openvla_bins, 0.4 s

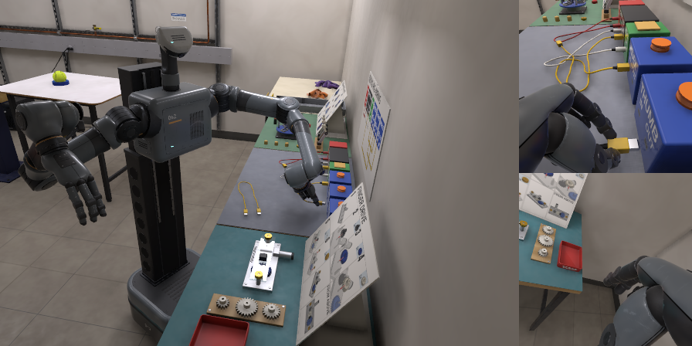R -418 75 842, -4 89 46, 78 32 -54, 96, tips 17 -13 122, 29 106 123, 6 107 125, -18 107 121. L 223 113 1407, 50 78 38, 14 36 -92, 2, tips 18 -33 123, 25 -59 125, 6 -45 64, -14 -43 56. Base. Camera 789, 4 -89 -46

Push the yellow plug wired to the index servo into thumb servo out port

128 128 128 128 128 128 255 128 128 128 128 128 128 128 128 128 128 128 128 131 128 128 128 128 127 0 128 128 128 128 128 128 128 128 128 128 128 128 128 128 128
